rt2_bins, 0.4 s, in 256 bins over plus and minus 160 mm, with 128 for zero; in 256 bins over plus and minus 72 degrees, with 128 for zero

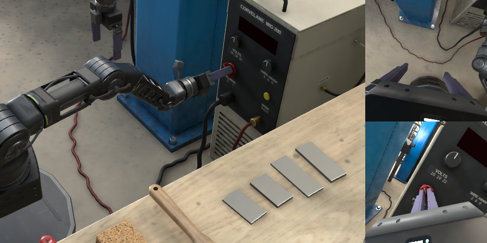R 875 -85 521, 100 0 0, 0 -71 70, 10. L 562 147 599, 0 0 -100, 0 -100 0, 110. Camera -276 -1225 1712, 49 57 -66, 79 -61 6

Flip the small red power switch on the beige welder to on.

0 128 129 127 182 128 128 240 128 128 128 128 128 128 0
